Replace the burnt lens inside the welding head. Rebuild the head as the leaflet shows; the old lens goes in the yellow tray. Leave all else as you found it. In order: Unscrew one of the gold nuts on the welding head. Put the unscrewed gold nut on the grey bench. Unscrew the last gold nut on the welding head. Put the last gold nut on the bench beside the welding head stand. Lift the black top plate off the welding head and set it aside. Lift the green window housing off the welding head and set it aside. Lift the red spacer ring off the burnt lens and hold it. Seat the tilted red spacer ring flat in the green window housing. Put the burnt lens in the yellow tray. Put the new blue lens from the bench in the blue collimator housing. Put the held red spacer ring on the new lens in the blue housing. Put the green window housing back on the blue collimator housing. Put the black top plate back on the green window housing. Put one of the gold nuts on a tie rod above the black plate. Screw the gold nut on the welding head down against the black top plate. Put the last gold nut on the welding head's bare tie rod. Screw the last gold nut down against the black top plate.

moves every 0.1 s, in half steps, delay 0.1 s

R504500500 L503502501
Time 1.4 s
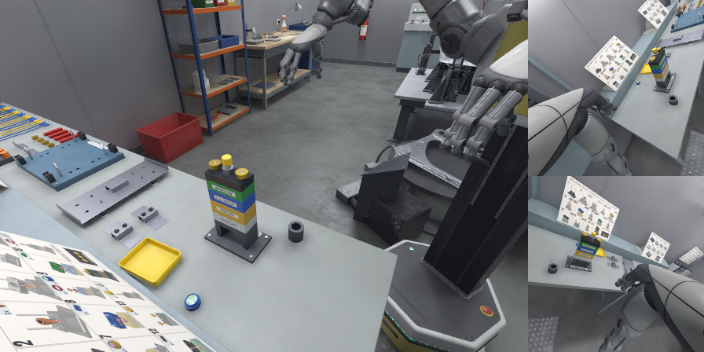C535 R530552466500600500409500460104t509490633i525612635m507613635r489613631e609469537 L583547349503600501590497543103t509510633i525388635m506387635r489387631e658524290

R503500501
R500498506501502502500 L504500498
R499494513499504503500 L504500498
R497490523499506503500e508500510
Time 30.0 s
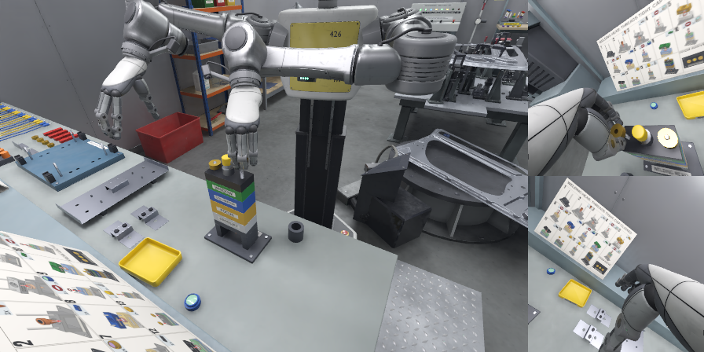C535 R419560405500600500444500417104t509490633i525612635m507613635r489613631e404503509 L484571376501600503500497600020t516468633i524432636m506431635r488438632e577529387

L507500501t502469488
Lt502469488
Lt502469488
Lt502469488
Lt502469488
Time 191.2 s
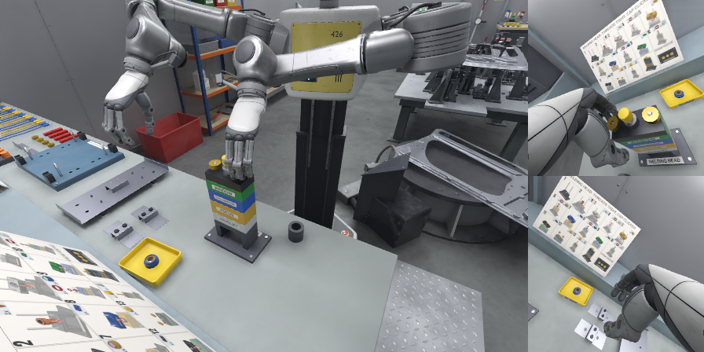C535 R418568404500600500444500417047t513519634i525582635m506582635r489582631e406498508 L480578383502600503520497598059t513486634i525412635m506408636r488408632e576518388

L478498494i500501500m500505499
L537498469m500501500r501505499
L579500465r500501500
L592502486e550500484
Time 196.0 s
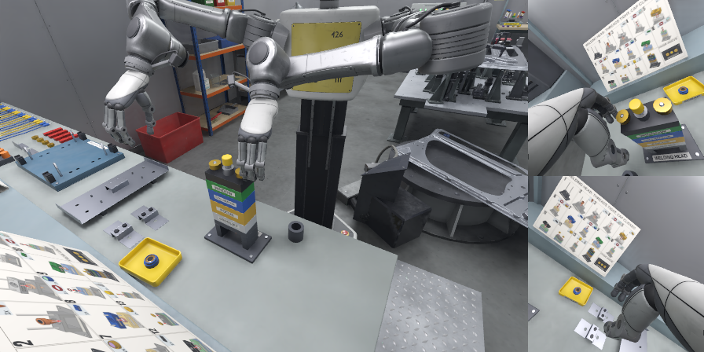C535 R418567404500600500444500417047t513519634i525582635m506582635r489582631e406498508 L488578381501600503520497598060t513486634i524406635m507413635r489412631e583519385

L429500521i501508500e409498531
L440500512
L478498494i500501500m500505499r501504500
L533498471m500501500r501505500
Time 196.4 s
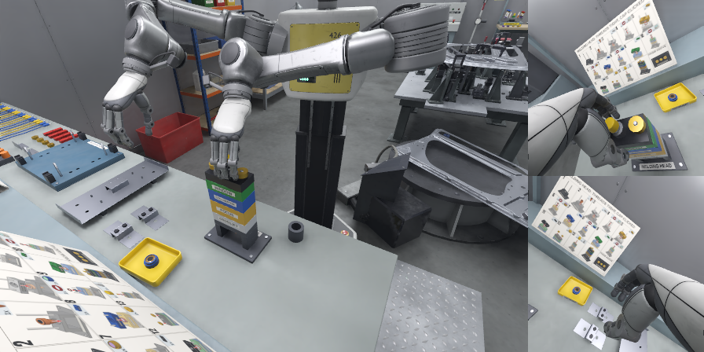C535 R417568404501600500444500417047t513519634i525582635m506582635r489582631e406498508 L475578382502600503521497598057t513486634i525413635m506413635r489411631e573519389

L555502466r500501500
L535502479
L509502496
hold
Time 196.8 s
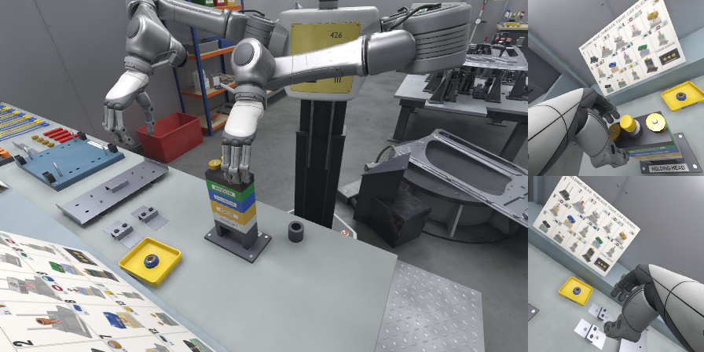C535 R418567404500600500444500417047t513519634i525582635m506582635r489582631e406498507 L483578377501600503521497598057t513486634i525413635m506413635r489412631e580519386

hold
hold
L545502505
L576502510
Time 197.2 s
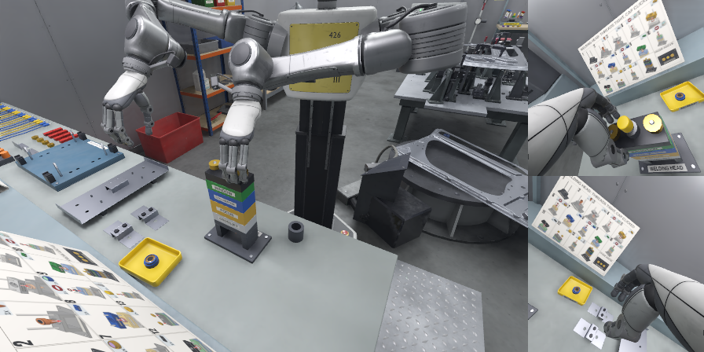C535 R417568404501600500444500417047t513519634i525582635m506582635r489582631e406498508 L485578379502600503521497598057t513486634i525413635m506413635r489412631e583519386

L544502518e500498500
L488500524e451494514
L445502525e417498524
L426502524
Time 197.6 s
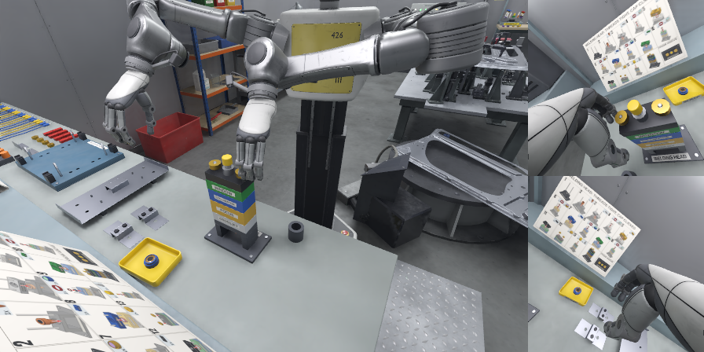C535 R419567404500600500444500417047t513519634i525582635m506582635r489582631e406498508 L486578381501600503520497598061t513486634i524406635m506412635r489412631e582519386

L431500517i501508501
L456500503i500502500m501507499
L508498482r501506500
L561498464i500499500m501500500r500502500
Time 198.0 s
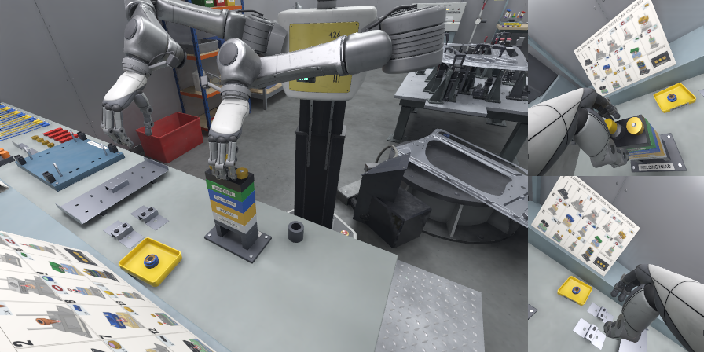C535 R417568405501600500444500417047t513519634i525582635m506582635r489582631e406498508 L476578382502600503521497598056t513486634i525413635m506413635r489412631e574519388

L588502477m500499500e551496483
L585504502
L534502520
L479500528
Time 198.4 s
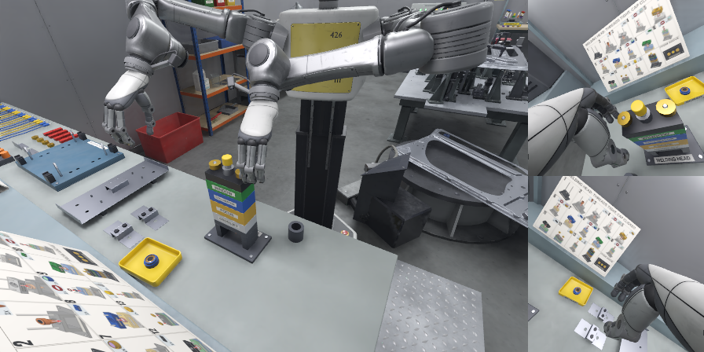C535 R419567404500600500444500417047t513519634i525582635m506582635r489582631e406498508 L491579380500600503521497598057t513486634i525412636m507412635r489412631e587519384

L442500526
L427502523
L434502514i501508500
L456500503i500502500m501507500
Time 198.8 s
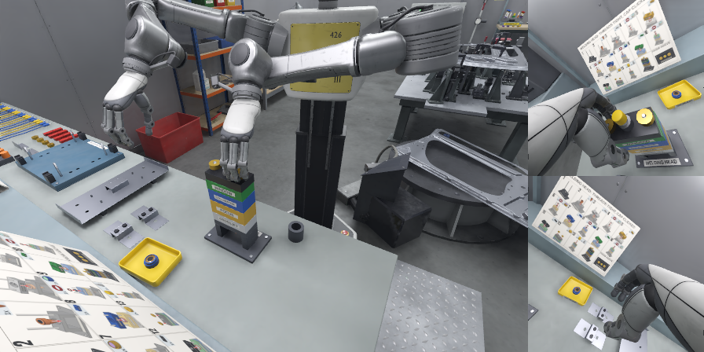C535 R417568404501600500444500417047t513519634i525582635m506582635r489582631e406498508 L478579383502600503520497598058t513486634i525412636m506411635r487408631e575520388

L506498482e483496507
L559498465m500501500
L588500477
L584504500
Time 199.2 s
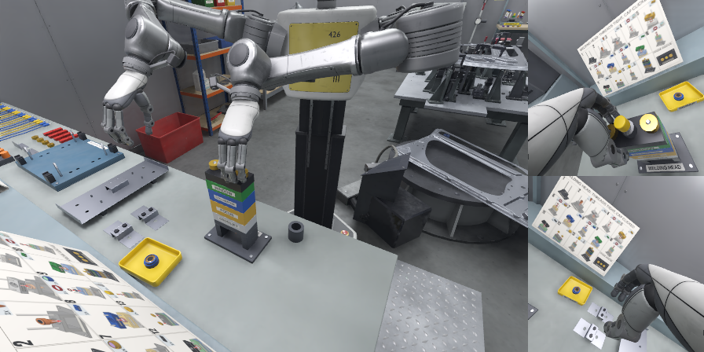C535 R418567404500600500444500417047t513519634i525582635m506582635r489582631e406498507 L486579378501600503521497598057t513486634i525413636m507413635r488412631e583519385

L535502518m500499500
L481502527
L444502527e417496524
L428502525
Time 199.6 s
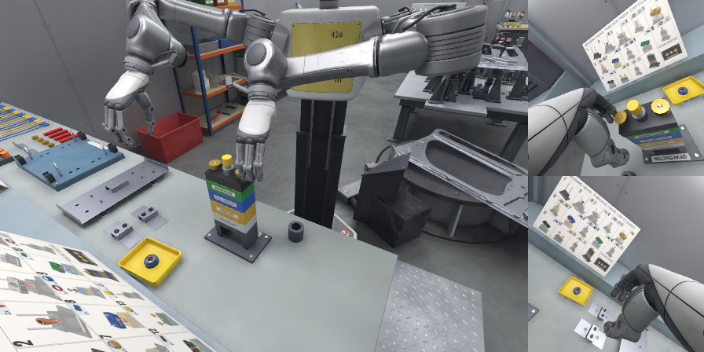C535 R418567404500600500444500417047t513519634i525582635m506582635r489582631e406498508 L486579381501600503520497598061t513486634i524406635m506411635r488412631e582519386

L433500517i501507500
L456500503m501505500
L505500481
L556500464i500499500
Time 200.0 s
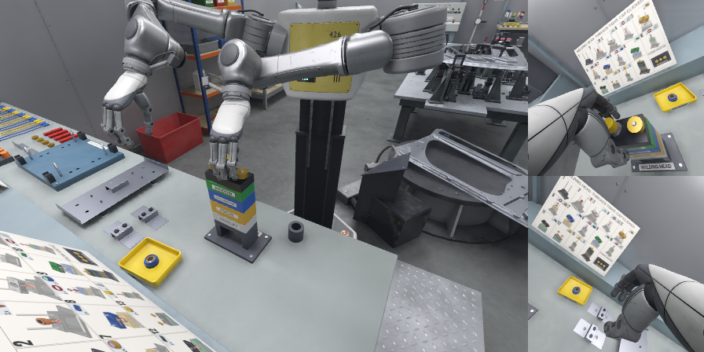C535 R417568405501600500444500417047t513519634i525582635m506582635r489582631e406498507 L477579381502600503521497598057t513486634i525413636m507413636r488412631e574520388

L586502477e551496483
L585502502
L536500520
L482500529
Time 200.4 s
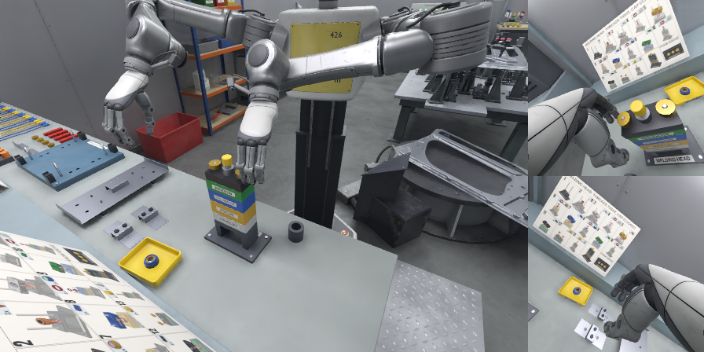C535 R419567404500600500444500417047t513519634i525582635m506582635r489582631e406498508 L491579380500600503521497598057t513486634i525412635m507413636r488412631e587519384

L444502527
L427502523i501505500
L433500515i501508500
L454500504i500502500
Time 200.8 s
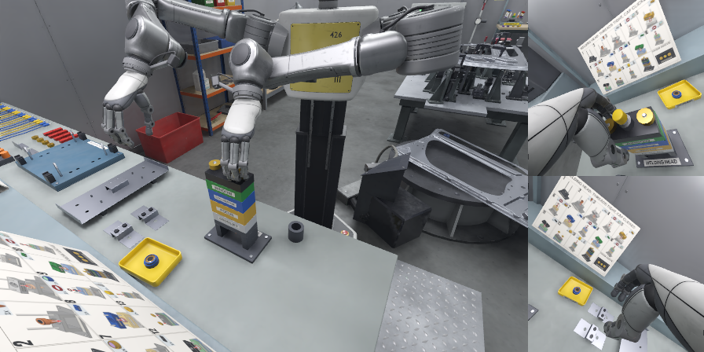C535 R418568404501600500444500417047t513519634i525582635m506582635r489582631e406498508 L478579383502600503520497598058t513486634i525413635m507411636r487409631e575520388

L506502482e483498507
L557502466
L587500475m500499500
L586502499
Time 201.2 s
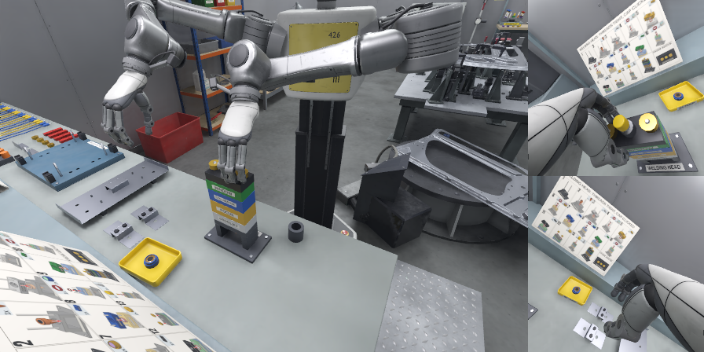C535 R418567404500600500444500417047t513519634i525582635m506582635r489582631e406498507 L485579378501600503521497598057t513486634i525413635m507413636r488412631e583519385

L538502519
L481500527
L442500528e415496524
L426500524
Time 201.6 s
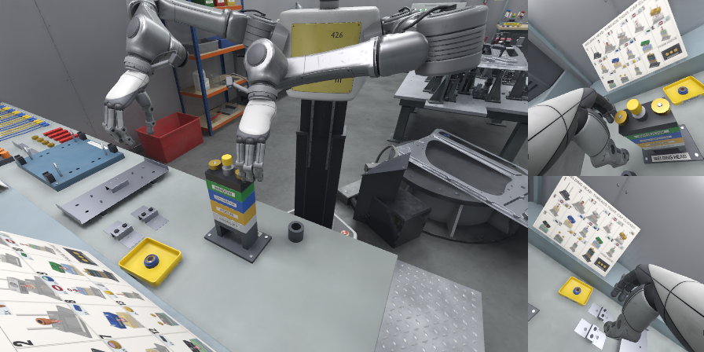C535 R418568404500600500444500417047t513519634i525582635m506582635r489582631e406498508 L486579382501600503520497598061t513486634i524406635m506411635r488412631e582519386

L433500517i501507500
L454500504m501505500
L506500482
L557500466
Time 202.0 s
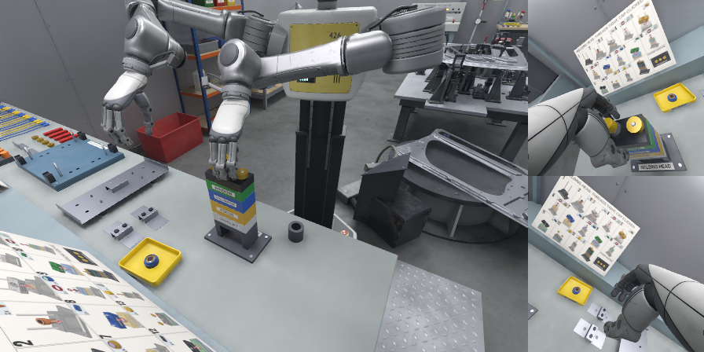C535 R417568405501600500444500417047t513519634i525582635m506582635r489582631e406498508 L476579382502600503521497598057t513486634i525413635m507413636r488412631e574520388

L586500477i500499500e553494482
L584500500
L536500520
L481500527
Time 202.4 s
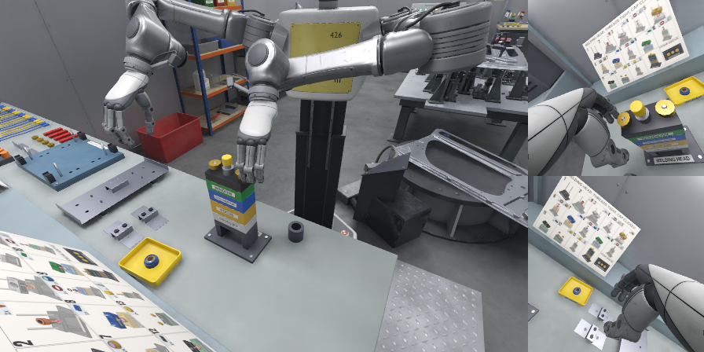C535 R419567404500600500444500417047t513519634i525582635m506582635r489582631e406498508 L491579380500600503521497598057t513486634i525412635m507413636r488412631e587519384

L443500526
L427500523i502504500
L433500517i501508500
L454500504500500500500i500503500m501507499
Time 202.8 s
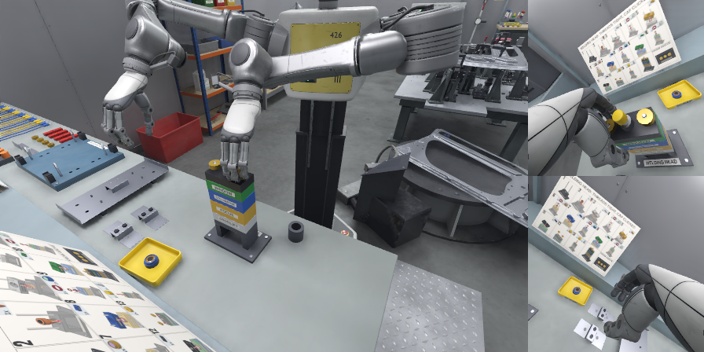C535 R418568404501600500444500417047t513519634i525582635m506582635r489582631e406498508 L478579383502600503520497598058t513486634i525412635m507411636r487407632e575520388

L508500482501486502500i500501500e470498512
L556500462499470503500i500499500m500500499r501503500
L555500466499462503500m500499500r500501500
L528500484500462500500
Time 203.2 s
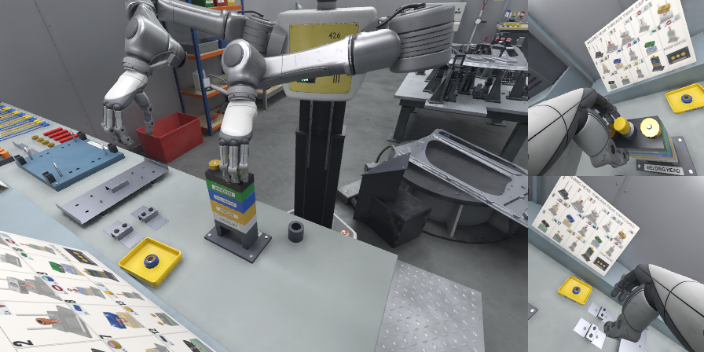C535 R418567404500600500444500417047t513519634i525582635m506582635r489582631e406498508 L483578377500600503502497600057t513486634i525413635m507413635r489412631e576520388

L509502496501462497500
L503502501499464498500
L502500504499478498500
hold
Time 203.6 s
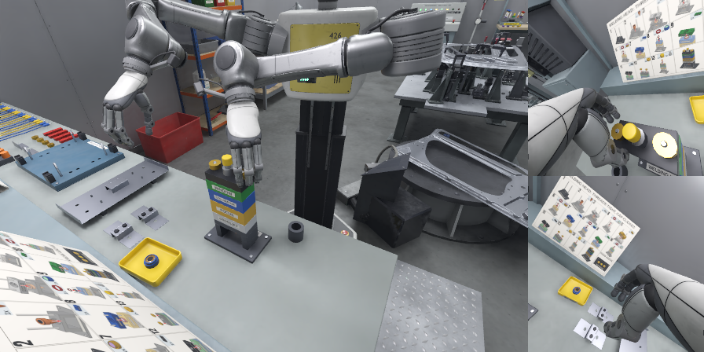C535 R417568404501600500444500417047t513519634i525582635m506582635r489582631e406498508 L484579376500600503478497598057t513486634i525412635m507412635r489412631e571521389

hold
hold
Lt500498500i500502500m500502500r500502500
Lt501495500i500505500m500505500r500505500
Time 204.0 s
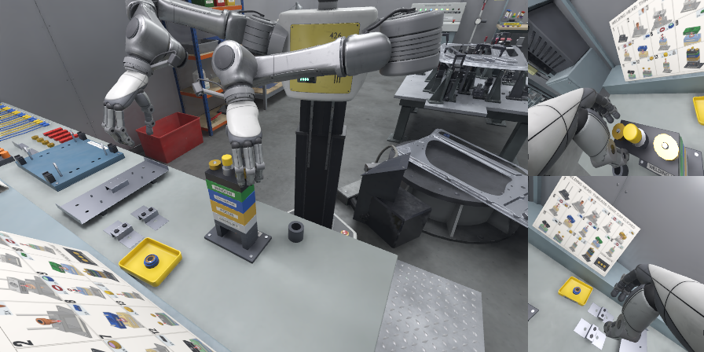C535 R418567404500600500444500417047t513519634i525582635m506582635r489582631e406498507 L484579376500600504478497597057t513486634i525413635m507412635r489413631e571521389

Lt501492500i500508500m500508500r500508500
Lt502490500i500510500m500510500r500510500
Lt502489500i500511500m500511500r500511500
Lt502490500i500511500m500511500r500511500
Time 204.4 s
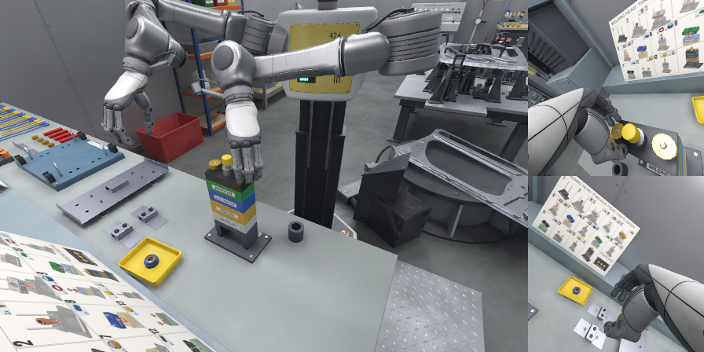C535 R418568404500600500444500417047t513519634i525582635m506582635r489582631e406498508 L484579376500600503478497597034t514475634i525424635m507424635r489424631e571521389

Lt502491500i500505500m500505500r500505500
Lt500497500i500501500m500505500r500505500
Lt500494498i499506498m500503499r500505500
Lt502475491i498517495m499508497
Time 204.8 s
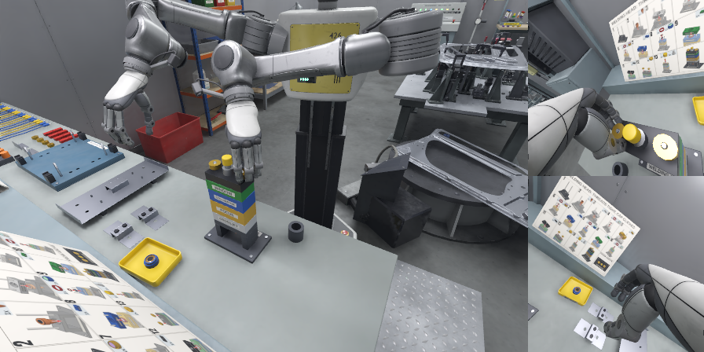C535 R418568404500600500444500417047t513519634i525582635m506582635r489582631e406498508 L484578376500600503478497597024t515469634i525429636m507430636r489433632e571521390

Lt503467486i497521492m499511495
Lt503469487
Lt503468486i497522492m500512495r500502500
L504500500501508502500t503467486
L504500500501518502500t503467486i498523492
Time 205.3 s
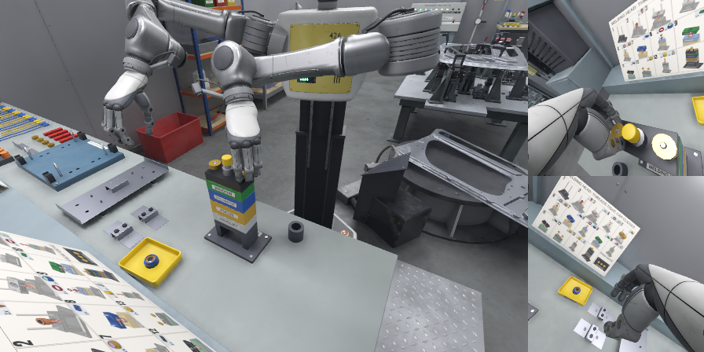C535 R418568404500600500444500417047t513519634i525582635m506582635r489582631e406498508 L484579376500600503479497598020t516467633i525430635m506431635r489436631e572521389

L505500502500530500500t503465484m500513495
L505500502500542500500t504463483i497524491e506494498
L505500502500552500500t504463483
L504500500501558502500t503466485i496522492
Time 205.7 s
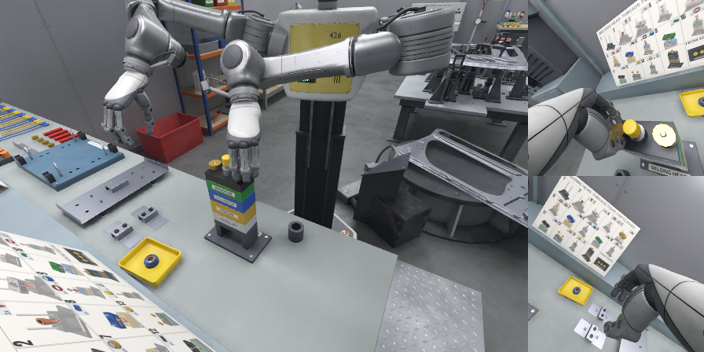C535 R418567404500600500444500417047t513519634i525582635m506582635r489582631e406498507 L484579376501600503504497600019t516467633i526431635m506430635r489437631e579520387

L504500500501560502500t502468486i496521492m500513495e525502492
L505500502501560502500t502470488i496520493m501512496
L505502502501556502500t502472489i497519493m501511496
L503502501501550502500t501473489i498519493
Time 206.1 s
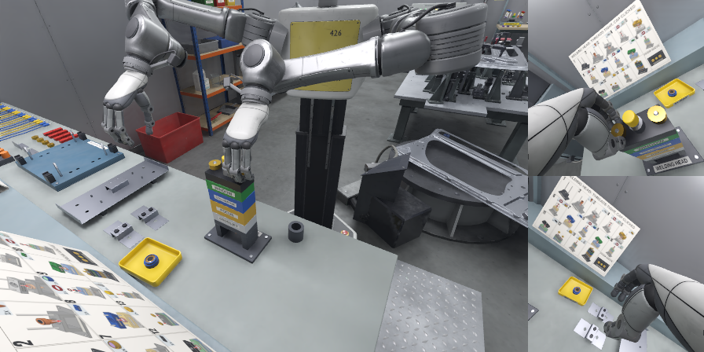C535 R418568404500600500444500417047t513519634i525582635m506582635r489582631e406497507 L484579376503600502546497589020t516467633i524430636m506431635r489437631e590520384

L502500504501538502500t501474490m500509496e498500501
L500500506501526502500t501476491i498518494m500506497
Lt500476491
L499500507503506501500t500475491i498520493
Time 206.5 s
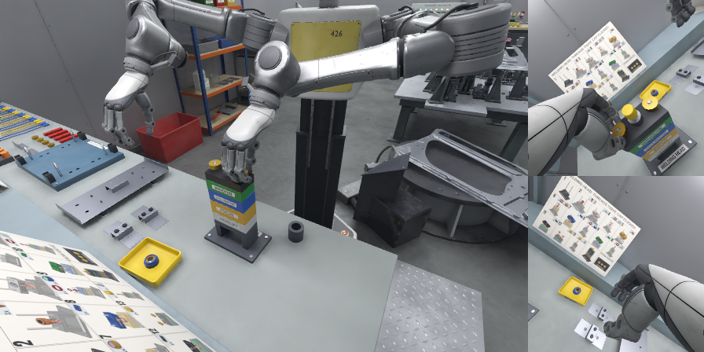C535 R418568404500600500444500417047t513519634i525582635m506582635r489582631e406497508 L485579376503600501566497575019t516466633i525429636m506433635r489437631e594520383

Lt500475491
Lt500474490
L500500506500502500500t500480493i499516495m500505498
Lt500493498i500505498m500502499
Lt500501500i500499500m500499500
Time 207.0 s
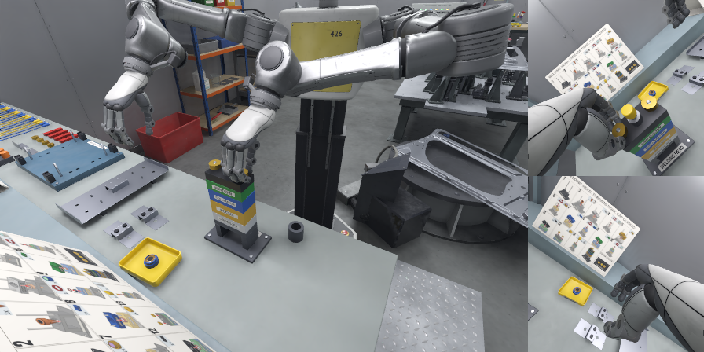C535 R418568404500600500444500417047t513519634i525582635m506582635r489582631e406497508 L485579376503600502566497575019t516467633i525429636m506433635r489437631e594520383

Lr500499500
Lr500498500
Lt500501500i500499500m500500499r500498500
Lt500502500i500497500m500498500r500496500
Lt499507500i500494500m500493500r500492500
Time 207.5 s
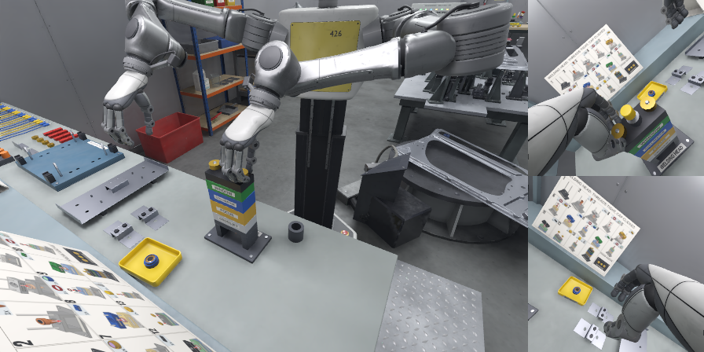C535 R418568404500600500444500417047t513519634i525582635m506582635r489582631e406497508 L484579376503600502567497574024t515469634i524427636m506430635r489435631e594520383

Lt498509500i500492499m501488500r500486500
Lt499509501m501487500r500487500
Lm500494500r500491500
Li500499500
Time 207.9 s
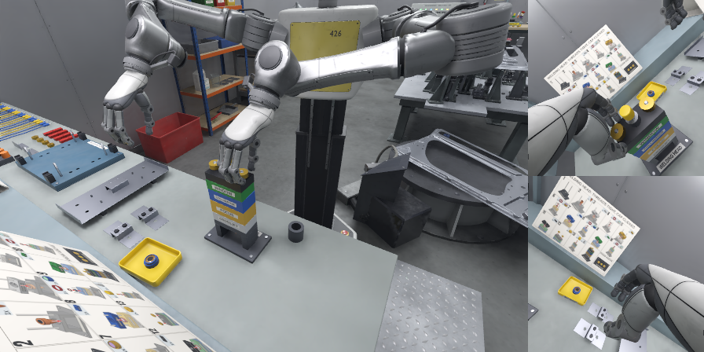C535 R418568404500600500444500417047t513519634i525582635m506582635r489582631e406497507 L484579377503600502567497574045t514479634i524419635m507417635r489420631e594520383

Lm500502501
L504492500m500501500
L508480499
L518468492500498500500
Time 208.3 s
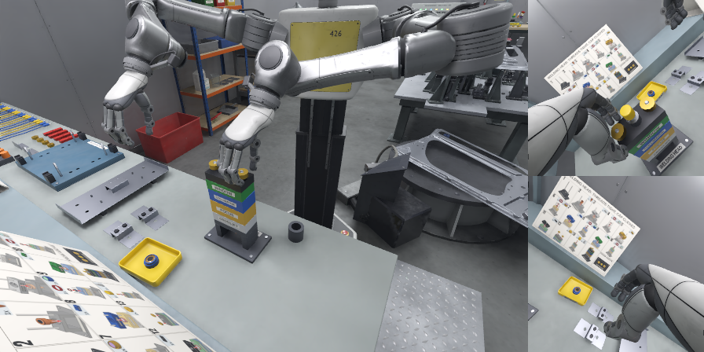C535 R418568404500600500444500417047t513519634i525582635m506582635r489582631e406497507 L484577376503600502567497574046t513481634i525418635m506418635r489418631e595518383

L535464485
L559468476500494500500e524476501
L579478467500490500500e541478500
L591488464500490500500e552488500
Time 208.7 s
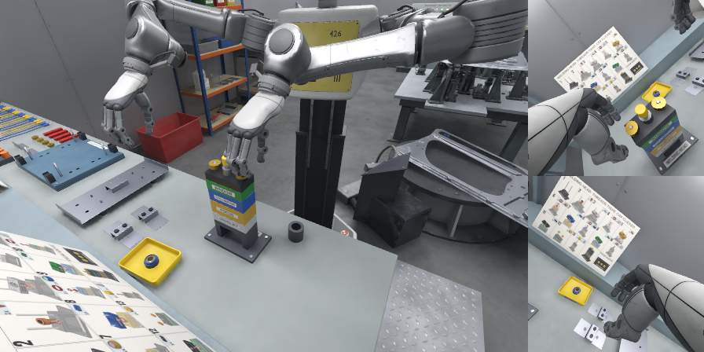C535 R418568404501600500444500417047t513519634i525582635m506582635r489582631e406498508 L494570372502600502564497577046t513481634i525418635m506418635r489418631e606514383

L595494463500490500500e555494501
L596498460502490499500e558496504
L596496460502490499500e555494508
L591498463500490500500e547496509
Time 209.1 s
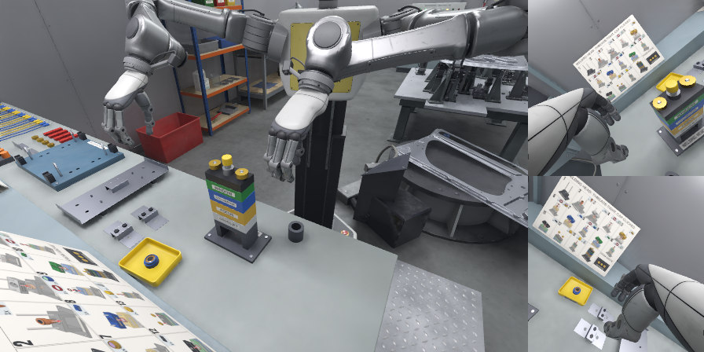C535 R418568404500600500444500417047t513519634i525582635m506582635r489582631e406498508 L514569363502600502558497581046t513481634i525418635m506418635r489418631e625513384

L584498467499490498500e541494509
L562498477e522494506
L541500485500496500500e505496502
L521502493
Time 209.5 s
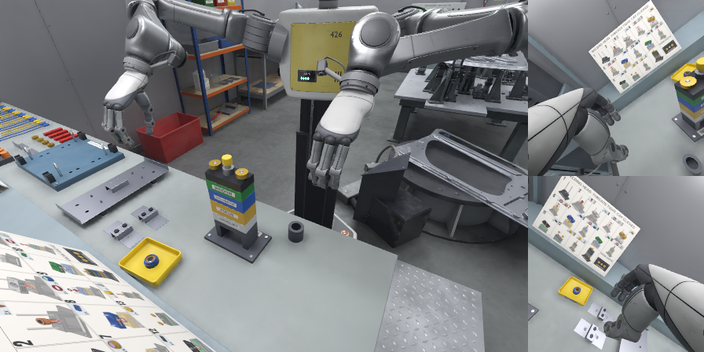C535 R418567404500600500444500417047t513519634i525582635m506582635r489582631e406498508 L529568357502600502554497584046t513481634i525418635m506418635r489418631e637512387

L508502499
hold
hold
hold
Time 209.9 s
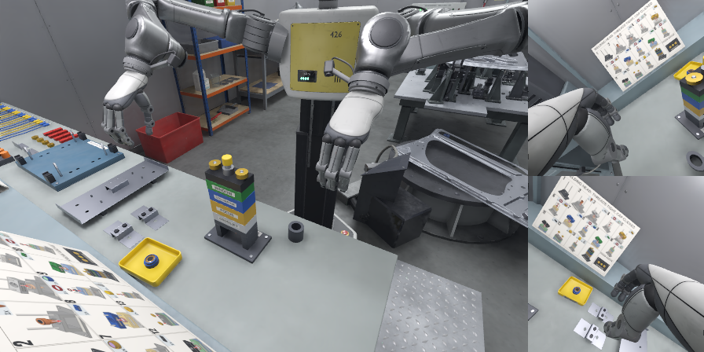C535 R418568404501600500444500417047t513519634i525582635m506582635r489582631e406498508 L530568356502600502553497585046t513481634i525418635m506418635r489418631e638512387

hold
hold
hold
hold
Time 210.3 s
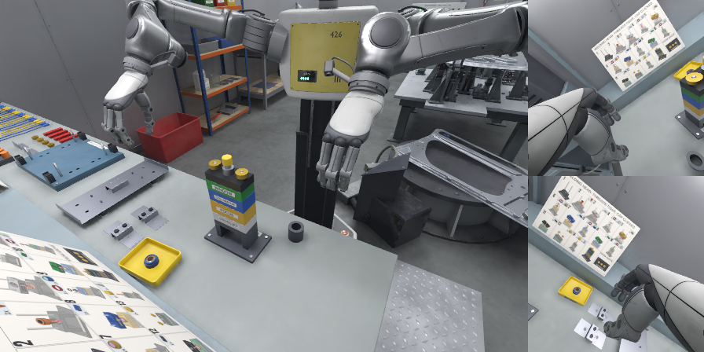C535 R418568404500600500444500417047t513519634i525582635m506582635r489582631e406498508 L531568356502600502553497585046t513481634i525418635m506418635r489418631e638512387

hold
hold
hold
hold
